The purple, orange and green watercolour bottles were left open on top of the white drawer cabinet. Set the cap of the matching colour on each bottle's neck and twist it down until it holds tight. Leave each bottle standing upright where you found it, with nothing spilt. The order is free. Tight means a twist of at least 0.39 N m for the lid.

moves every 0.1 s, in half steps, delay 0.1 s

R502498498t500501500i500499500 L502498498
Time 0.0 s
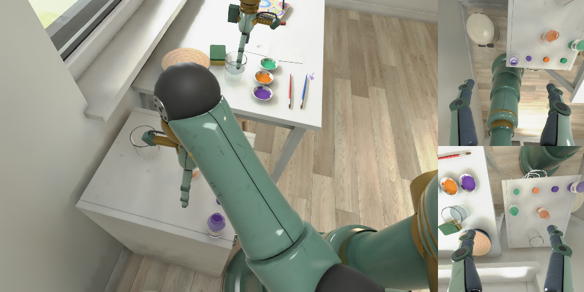C557 R518592373500600500477500403083t500451596i500549597e582541369 L496591293500600501524499597083t500550596i500451597e533569246

R501492492500486500500t500509500i500488500 L503494495503500510500
R501484482500466500500t500512500 L505488493510498525500
R499470466500442500500t500511500i500489500 L508480489519498546500
R497456450500418500500t500508499i500490499 L514472486528502567500
R493446436500404500500t500507500i500491500 L516464483534510576500e544530413
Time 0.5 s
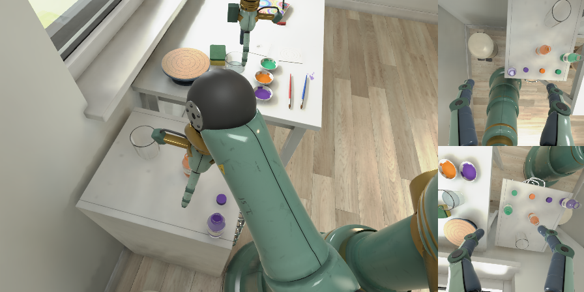C557 R517588368500600500509500400063t500463597i500537597e582540370 L496588292475596511523495597083t500550596i500451597e537573241

R492440432500400502500t500506500i500496500 L516460483538518577500e540522401
R490440433500400502500t500506500i500496500 L514460484540528575500e536510391
R492440432500400500500t500501500i500489499 L514460484539536571500e529496384
R492440432500400500500t500516498i500468490 L511458482538546565500e515478381
R490440433500400500500t500501500i500501500e455488497 L511456482537556559500e497460383
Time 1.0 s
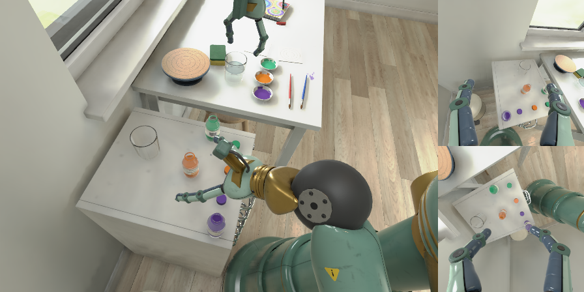C557 R515572349499600500586500449044t500470597i500525597e576537370 L499577288429549551553488584083t500550596i500451597e548577213

R490440433500400500500i500508501e449468499 L511456482534566550500
R490438433500400500500i500517503e450456501 L510454482531576542500
R492440432500400500500e445452496 L510450482525582531500
R492440432500400500500e444450492 L510448482519586521500
R492442434500402500500e444442488 L506450483516582510500
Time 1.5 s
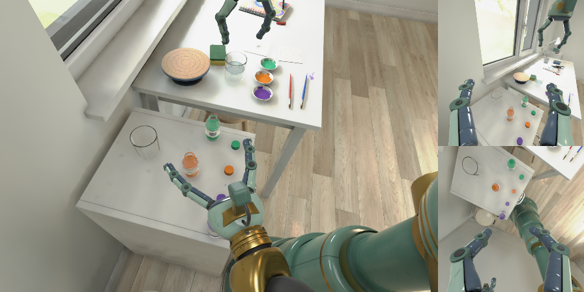C557 R513556331500600500591500541045t500472597i500527597e563529369 L503564284471506596596500529083t500550596i500451597e537560185

R493442436500402500500e445438484 L506454483510572500500
R495448442500402500500e450446479 L506464487504556497500
R499458452498406500500e461458480 L507476491500538498500
R499470466498424500500e474474486 L505488495500522498500
R499478480500448500500e480482487 L504494499
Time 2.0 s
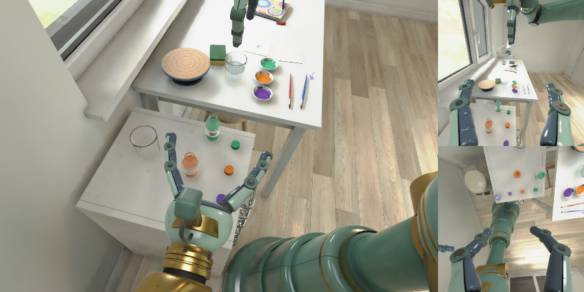C557 R511543316500600500525500597046t500471597i500528596e550514365 L504555280523500597597500477083t500550596i500451597e519538183

R500488490500472500500e491486495
R503496495500488500500
hold
hold
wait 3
R504498499 L504498501
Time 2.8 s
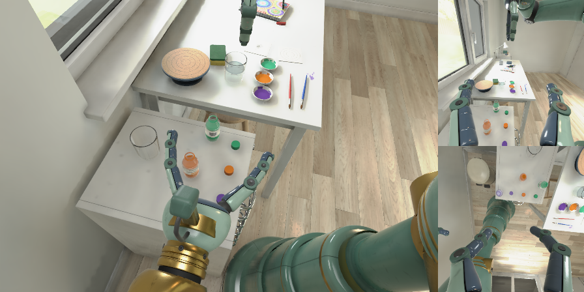C557 R511541314501600500506500600046t500471597i500528596e547511364 L504555281525500597597499475083t500550596i500451597e518537184

hold
L504498499
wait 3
R504502501 L502502500
R506510501e500518500 L502508502e496510503
R504516499e498530500 L502516502e496518503
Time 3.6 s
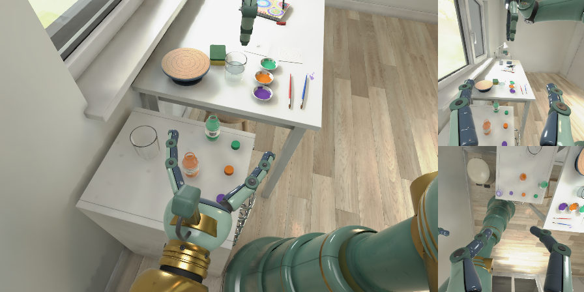C557 R512541314501600500506500600046t500471597i500528596e547511364 L504555281525500597597499475083t500550596i500451597e518538184

R502522500e496534499 L502520500e496524503
R502528500e498536498 L502526500e496528503
R504534499e498542498 L504534499e496534503
R504540499e498548498 L504540499e496538503
R502544500e498550500 L502546500e496542503
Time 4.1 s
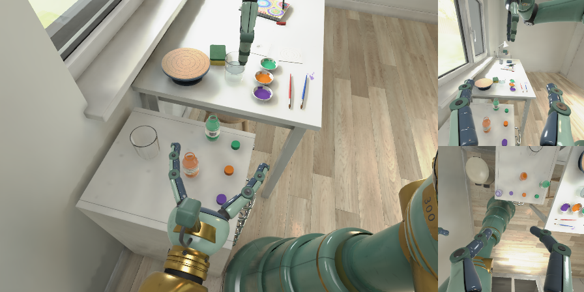C557 R512549314501600500506500600046t500471597i500528596e547521364 L504562281525500597597499475083t500550596i500451597e518544184

R502550500e498552500 L502550500e497546505
R502548500e498552500 L502546500e496544503
R502542500e496550501 L502542500e496542503
R504538499e496546499 L504540499e496540503
R504536499e496542501 L504536499e496538501
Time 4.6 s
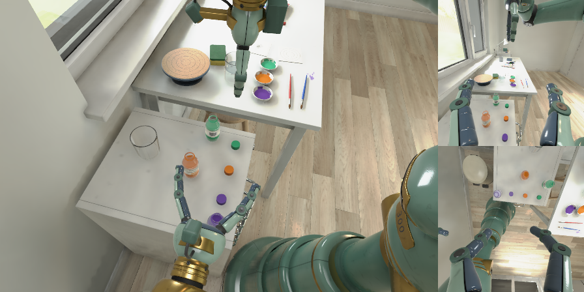C557 R512562314501600500506500600046t500471597i500528596e546535364 L504575281525500597597499475083t500550596i500451597e517556184

R502540500e496546501 L502540500e496542503
R502540500e496546499 L502540500e496542503
R502540500e496544501 L502538500e496540503
R502538500e496544501 L502538500e496538501
R502540500e496546501 L502540500e496540503
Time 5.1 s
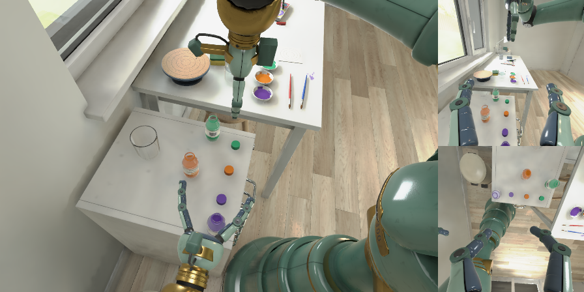C557 R512573314501600500506500600046t500471597i500528596e546547364 L504586281525500597597499475083t500550596i500451597e517567184

R504536499e496542501 L502536500e496538501
R504538499e496542501 L502538500e496540501
R502538500e496544501 L504538499e496540501
R502538500e496546501 L504538499e496540501
R502538500e496544501 L502538500e496540501
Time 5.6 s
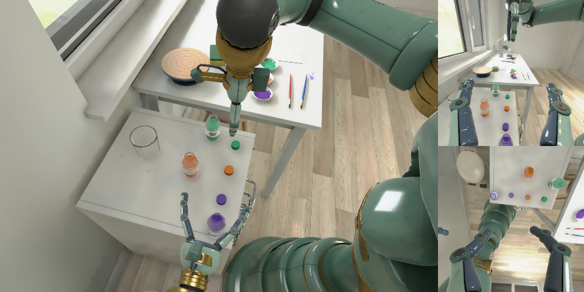C557 R512584314501600500506500600046t500471597i500528596e545558364 L504597281525500597597500475083t500550596i500451597e516578184

R502538500e496544501 L502538500e496540501
R502540500e496546501 L502542500e496542503
R502538500e496544501 L502538500e494540501
R502540500e494546501 L502538500e494540501
R502542500e496548501 L502542500e494544501
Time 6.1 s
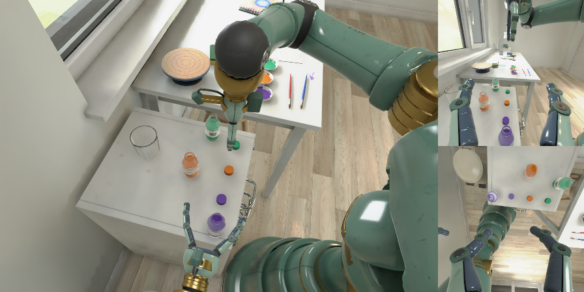C557 R512595314501600500506500600046t500471597i500528596e544570364 L504608281525500597597499475083t500550596i500451597e515589183

R502542500e494548501 L502542500e496544501
R502542500e494548501 L502542500e496544501
R504542499e494548501 L502542500e494544503
R504542499e494548501 L502542500e494544501
R502542500e494548501 L502542500500500498500e494544501
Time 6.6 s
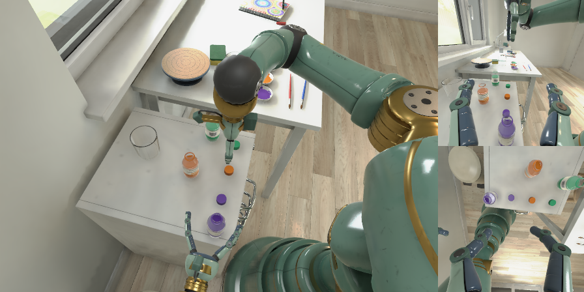C557 R512607314501600500506500600046t500471597i500528596e543583365 L504620281525500597597499475083t500550596i500451597e514601183

R502542500e494548501 L502542500e494544501
R502544500e494550501 L502542500e494544501
R502542500e494550501 L502540500e494544501
R502540500e494548501 L502542500e494544501
R502540500e494548501 L502542500e494542501
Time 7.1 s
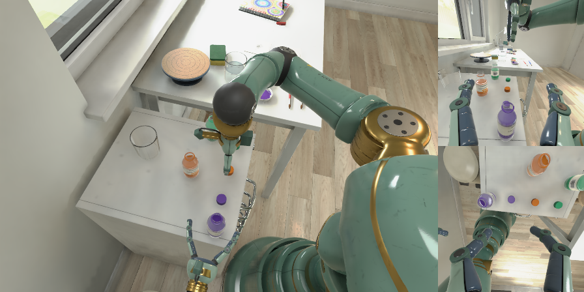C557 R512619314501600500506500600046t500471597i500528596e541597365 L504632281525500597597498475083t500550596i500451597e513613183

R502540500e494548501 L502540500e494542501
R502540500e492546501 L504540499e494542501
R504540499e492548501 L504540499e494544501
R504542499e492550501 L502540500e494544501
R502540500e492548499 L502538500e492542501
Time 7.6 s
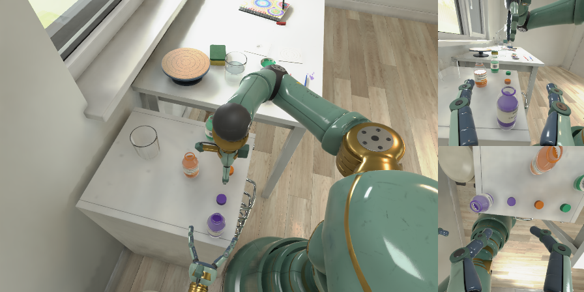C557 R512630314501600500506500600046t500471597i500528596e540609366 L504644281525500597597498475083t500550596i500451597e512624182

R502534500e490546500 L502534500500500502500e492538499
R502526500e488542500 L502528500e492536499
R502520500e492532499 L502520500e494526501
R502514500e496522499 L502514500e496516503
Re498514498 L502508500e496508503
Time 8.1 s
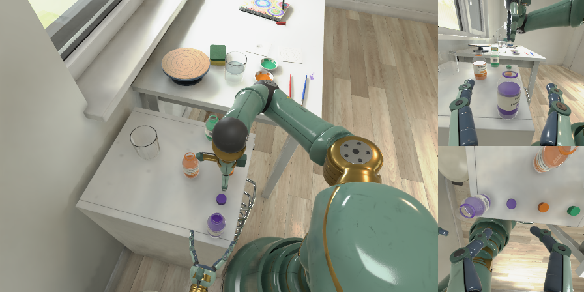C557 R512639314501600500506500600046t500471597i500528596e537621366 L504653281525500597597499475083t500550596i500451597e511634182

hold
hold
hold
hold
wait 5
R504520497500490500500e507502505 L502520500
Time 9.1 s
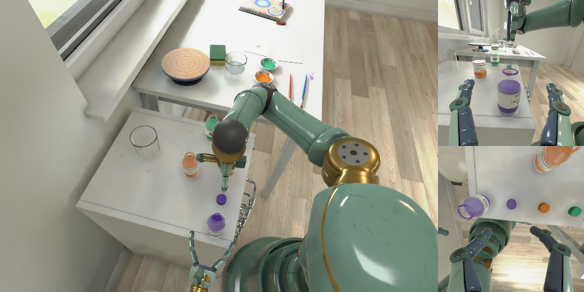C557 R512640314501600500506500600046t500471597i500528596e537622366 L504654281525500597597499475083t500550596i500451597e510634182

R504546497500478500500e516504510 L502538500
R502578500500464500500e524506515 L502528500
R500604500500458500500e526516514
R502604500500466500500e521528507
R504588499500478500500 L502500500
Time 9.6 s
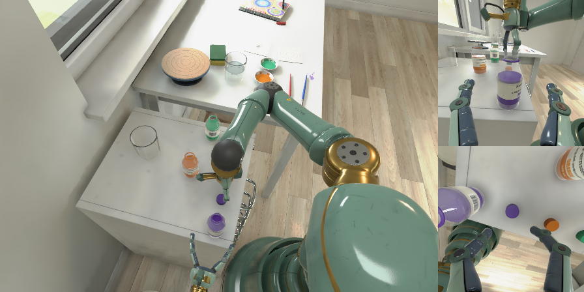C557 R512659314501600500479500598046t500471597i500528596e541624368 L504659281525500597597499475083t500550596i500451597e511637183

R504562499498488502500
R502538500
R502516500500500500500
hold
hold
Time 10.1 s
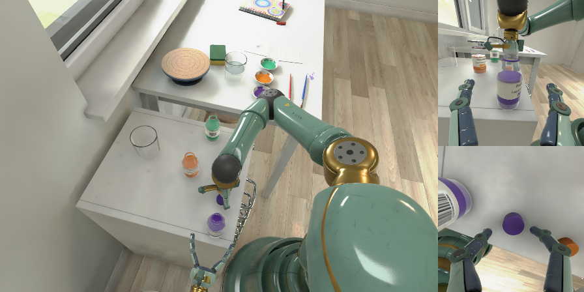C557 R512671314501600500472500596046t500471597i500528596e544630368 L504659281525500597597499475083t500550596i500451597e511637183

hold
hold
R500498500
R498498500
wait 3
R500510502 L503504508
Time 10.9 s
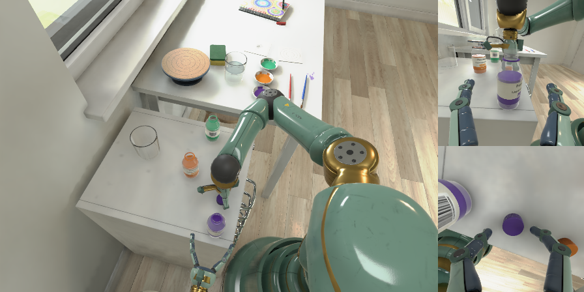C557 R512671314501600500472500596046t500471597i500528596e544630368 L504659281525500597597499475083t500550596i500451597e511637183

R501520506t500505500i500495500 L505512518
R501520504t500504500i500493500 L507520531
R502514502t500504500i500495500 L511526545
Rt500512500i500488500 L512528555
Rt500512500i500488500 L515522556t500496500i500505500
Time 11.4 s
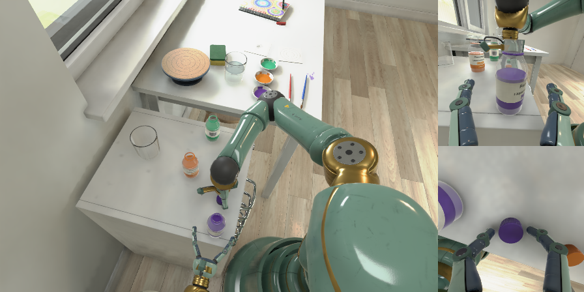C557 R511675315501600500472500596037t500475597i500523597e545631368 L505663287525500597597499475083t500550596i500451597e509642188

Rt500508500i500493500 L516512550t500495500
Rt500504498i500492498 L512506543t500495500i500505500
Rt500509496i500485494 L508502529t500498501i500503501
R502498498500496500500t500512495i500480492 L506500515t500493502i500511502
R502488498500480500500i500482492 L505498505t500492500i500510500
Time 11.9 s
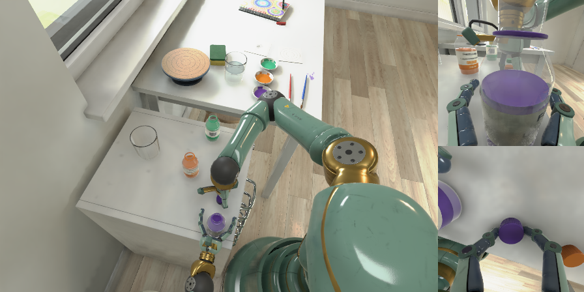C557 R512675315501600500472500596025t500482597i500518597e545632368 L508667300525500597597499475077t500544597i500456597e506649199

R500472500500458500500t500514495i500481493 L502498502t500491499i500509499
R500448500500432500500 Lt500493498i500507498
R502428500500410500500 Lt500494499i500509499
R502418498500402500500 Lt500494500i500511500
R503416491500402500500 Lt500494500i500512500
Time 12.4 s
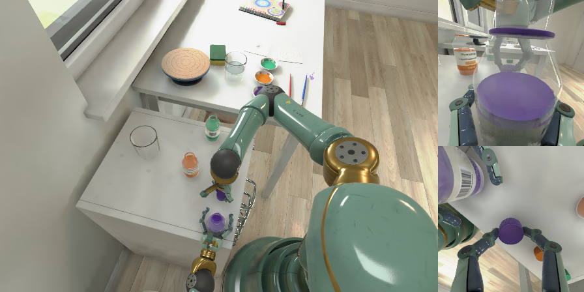C557 R511665316501600500430500571024t500482596i500517596e543626369 L509667301525500597597499475052t500533596i500470597e505649199

R498424474500400500500 Lt500493500i500512500
R493434455500400500500e447462471 Lt500493500i500512500
R489452437500402500500e438456461 Lt500493500i500512500
R487472427500402500500e433470447 Lt500488500i500505500
R488486433500404500500e444488450 Lt500488500i500501500
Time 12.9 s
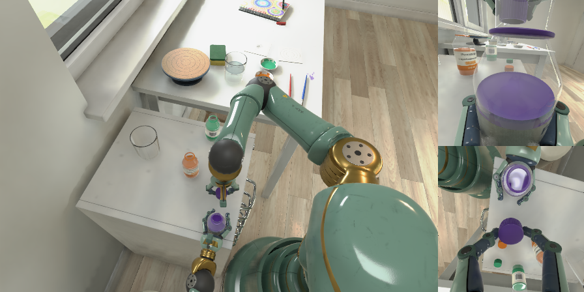C557 R509647307500600501401500485024t500482596i500517597e532615363 L508667301525500597597499475026t500523597i500486597e505649199

R492494447500412500500e460482460 Lt500498499i500505498
R495502466500434500500e476484473 Lt500499498i500515493
R500508484500458500500e490496489 Lt500495497i500522489
R501506494498478500500 Lt500491497i500517492
Lt500489497i500509498
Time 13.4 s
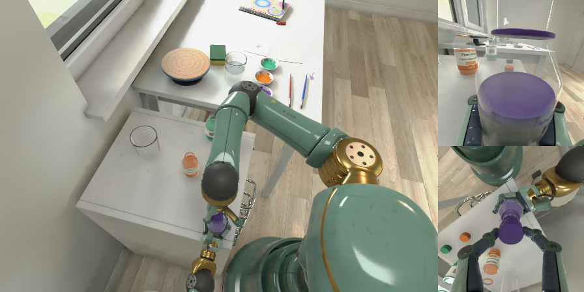C557 R506646295500600501433501425024t500482596i500517597e523611354 L508667301525500597597499475010t500517595i500496593e505649199

R502498500500500500500 Lt500490497i500505500
Li500506499
Li500509497
R506500499
R508500497
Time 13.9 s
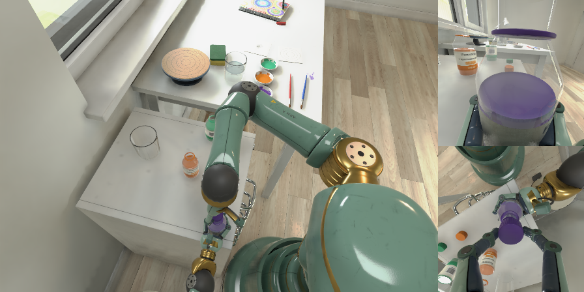C557 R506646294500600500436500423024t500482596i500517597e523611354 L509667301525500597597499475008t500515595i500496594e505649199

R506502497
R504502497
R502504500
R502506500
R502506500
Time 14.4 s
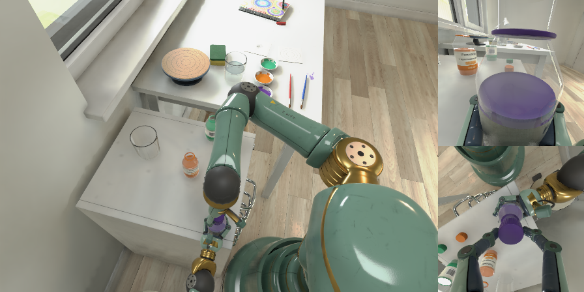C557 R507647294500600500436500423024t500482596i500517597e523612354 L508667301525500597597499475008t500515595i500496594e505649199

R502504500
hold
R502502500
hold
hold
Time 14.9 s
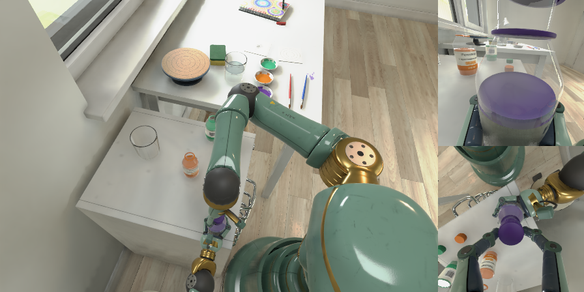C557 R507648294500600500436500423024t500483596i500517597e523613354 L508667301525500597597499475008t500515595i500496594e505649199

R502502500t500517494i500475488 Lt500487495i500514493
R502506500t500528485i500463473 Lt500477487i500527479
R502508500t500535473i500458455 Lt500470476i500534462
R502508500500504500500 Li500532466
R502504500500524500500i500458455 Lt500473480i500529474
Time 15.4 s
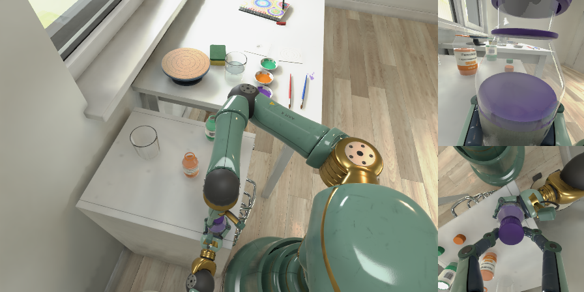C557 R507649294500600500436500423022t500483596i500517596e523613354 L509667301525500597597499475001t500512593i500500590e505649199

R502500500500548500500t500534474 Li500527478
R502500498500578500500t500533475
R502498498500602500500
R502498498500610500500 Li500528476
R502498498500612500500
